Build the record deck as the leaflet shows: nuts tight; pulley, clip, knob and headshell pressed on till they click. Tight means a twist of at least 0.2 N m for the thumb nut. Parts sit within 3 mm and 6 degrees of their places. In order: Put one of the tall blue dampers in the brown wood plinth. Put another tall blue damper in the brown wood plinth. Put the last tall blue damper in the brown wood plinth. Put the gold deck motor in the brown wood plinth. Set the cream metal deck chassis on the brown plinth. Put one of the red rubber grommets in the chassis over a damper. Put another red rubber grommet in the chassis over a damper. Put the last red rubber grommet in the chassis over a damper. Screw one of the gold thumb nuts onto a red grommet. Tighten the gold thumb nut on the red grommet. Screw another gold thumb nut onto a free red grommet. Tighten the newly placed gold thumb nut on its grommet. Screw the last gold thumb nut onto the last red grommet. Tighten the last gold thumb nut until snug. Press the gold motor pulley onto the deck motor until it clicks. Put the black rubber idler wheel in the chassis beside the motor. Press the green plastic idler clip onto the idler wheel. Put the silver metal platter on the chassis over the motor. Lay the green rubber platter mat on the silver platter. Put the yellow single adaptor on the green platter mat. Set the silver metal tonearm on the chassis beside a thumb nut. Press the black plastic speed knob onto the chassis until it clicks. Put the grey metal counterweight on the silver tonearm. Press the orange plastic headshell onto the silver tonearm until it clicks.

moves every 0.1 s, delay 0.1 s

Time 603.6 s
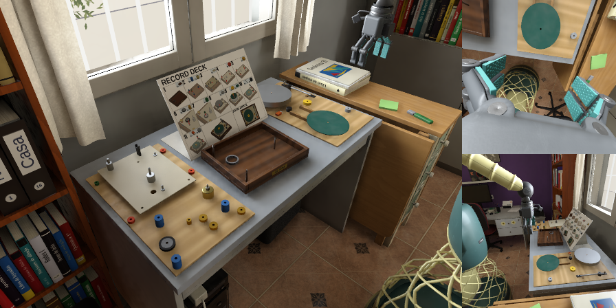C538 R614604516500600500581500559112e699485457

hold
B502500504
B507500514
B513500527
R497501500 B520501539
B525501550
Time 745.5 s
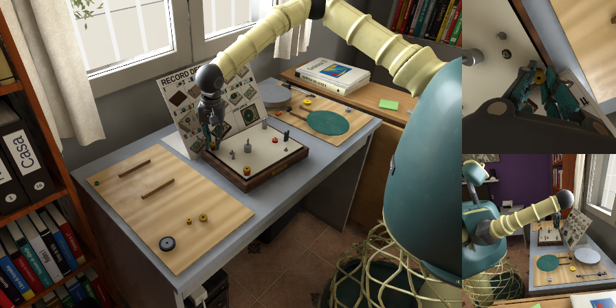C538 R481660478500600500402500522019e571564549

R501499500500552500500e500485492
R501499500500552500500e499485491
R501499500500552499500
R501499500500552499500e499483489
R501499500500552500500e499484488
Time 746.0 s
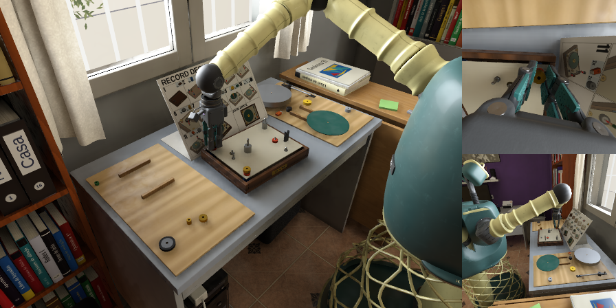C538 R481660478500600499476500597019e570554543

R501499500500552500500e499483486
R501499500500552499500e499482485
R501499500500552499500e498481484
R501499499500553500500e498480482
R501499499501553500500
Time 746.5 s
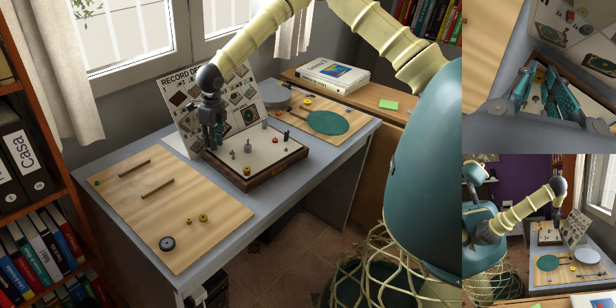C538 R481660478500600499561501579019e570546537

R501499500500552499500e498479478
R501499500500552499500e498480479
R501499500501552500500e497479475
R501499499501552500500
R500499500500552499514e497479469
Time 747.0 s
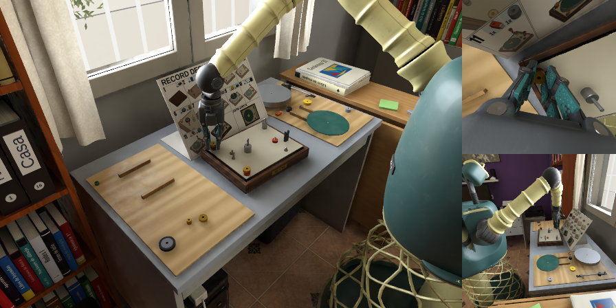C538 R481660478499600500599501490019e569535525

R500499500500538499512
R500499500501516500500
hold
hold
R500500500500486500500e501507511
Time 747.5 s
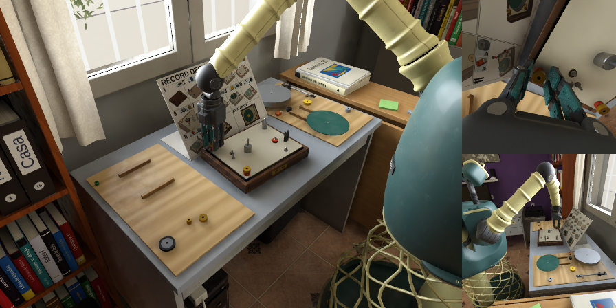C538 R481660478500600500580500439032e568528515

R500500500500465500500e502516524
R500500501500453500500
R500500500500450500500e502521528
R500500499500449500500
R501501500500449500500e502522524
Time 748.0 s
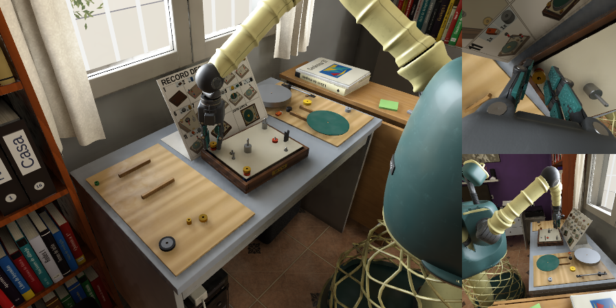C538 R481659478500600500600500499032e569535526

R500500500500450500500
R500499500500450500500e501521520
R500500499500449500500
R500501500500449500500e501521517
R500501499500449500500
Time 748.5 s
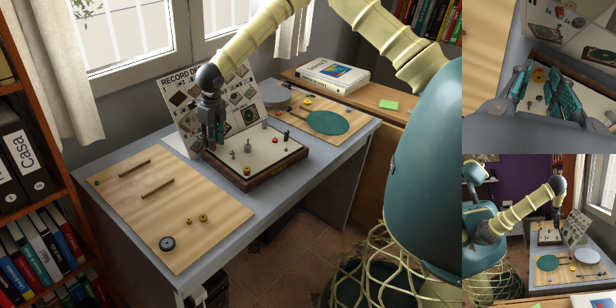C538 R481659478500600500548500588032e570549539

R500500499500449500500e500519513
R500499499500449500500
R500500500500450500500e500517511
R500500500500450500500
R500501500500449500500e500516509
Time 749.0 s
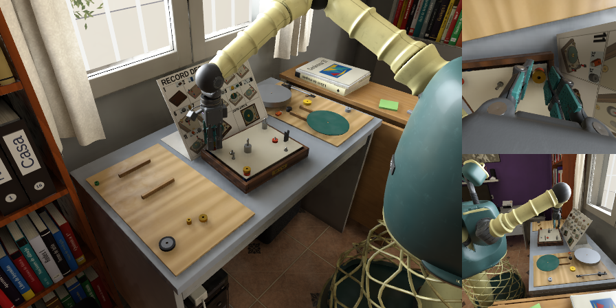C538 R481659478500600500462500593032e570557545

R500500500500449500500e500517509
R500500499500449500500
R500499499500449500500e500514507
R501500500500450500500
R500500500500450501500e501513507
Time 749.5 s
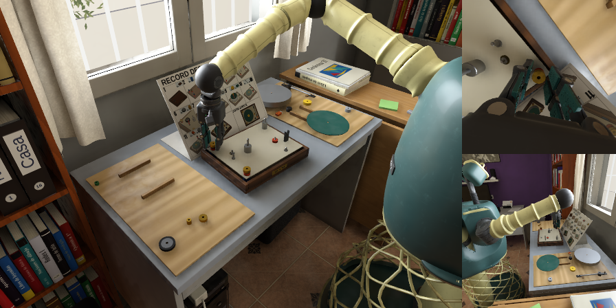C538 R481659478501600500402501520032e570565549

R500500499500449500500
R500500500500449500500e500512505
R500500500500449500500
R501500500500463500500e501508504
R500499499500484500500
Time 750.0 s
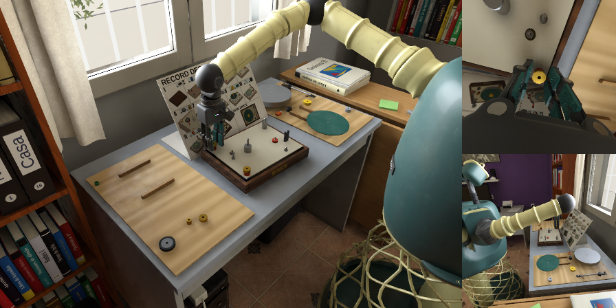C538 R481660478500600500429500430032e571571552

hold
R500500500500500500468
hold
R500500500
hold
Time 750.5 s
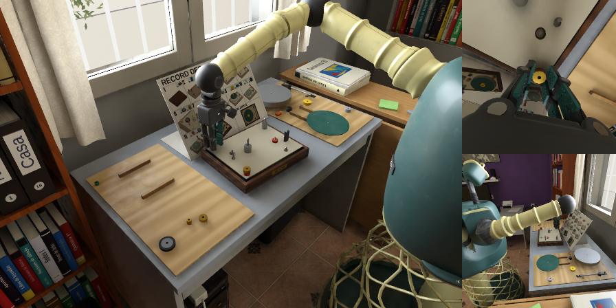C538 R481659478500600500440500420021e571572553

hold
hold
R500500500500522500500e501495499
R500500500500544500500e500492497
R500500500500551500500
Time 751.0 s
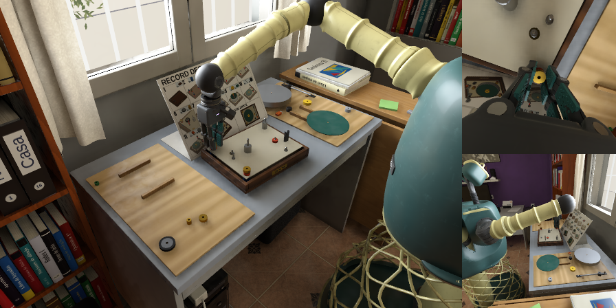C538 R481659478500600500417500444020e571571552

R500500500500551500500e500488495
R500500500501551500500
R500500499501551500500e499488493
R500500499500551500500
R500500499500551500500e499487493
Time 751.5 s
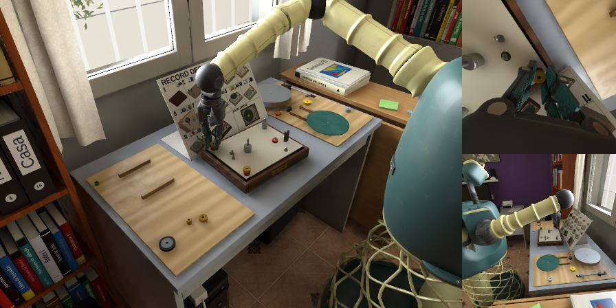C538 R481659478500600500404500529020e571565549

R500500500500551500500
R500500500500550500500e500486492
R500500500500550500500
R501500500500551500500e499485490
R501500500500551500500
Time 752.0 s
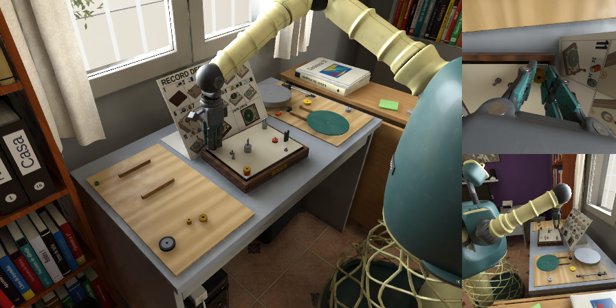C538 R481659478500600500470500596020e571557545

R500500500500551499500e499484488
R500500500500551499500
R501500500500551500500e499482486
R501500499501551500500e499482485
R501500499501551500500
